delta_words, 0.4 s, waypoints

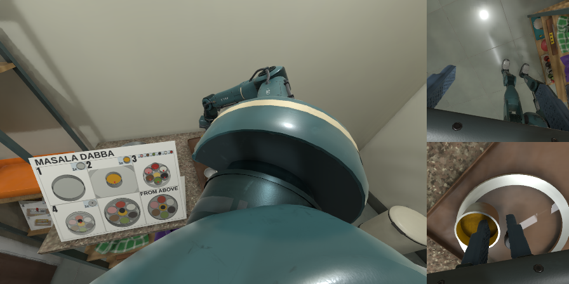R -12 538 615, 0 100 0, 98 0 -20, 24. L -508 176 -218, 0 100 0, 41 0 91, 110. Base. Head -66 43. Camera 1440, 0 68 73, 100 0 0

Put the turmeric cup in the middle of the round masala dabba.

R right 0 tipaway 0 close 24 E501500
